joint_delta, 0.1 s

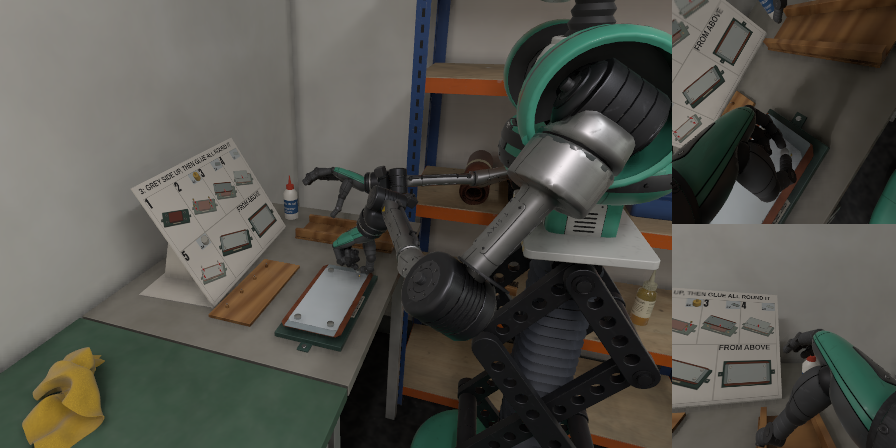R joints -5 31 -9 100 -38 -9 102, 551 -261 125, 71 40 -58, 71 -41 57, 96, tips 15 -23 117, 21 97 124, 4 111 124, -13 106 120, -28 114 95. L joints 34 23 -69 104 17 -71 41, 383 -39 36, -7 8 -99, -86 49 10, 3, tips 18 -33 107, 18 -57 108, 7 -44 64, -10 -42 56, -22 -41 52. Torso joints 347. Base. Camera 178 829 579, 26 -87 -43, -96 -28 -1

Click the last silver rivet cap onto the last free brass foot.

R499500500501500500500500t500500500i500500500m500499500l500500500 L501492496485501493497497t500496498i500504498m500500500r500500500l501500500 B500500500
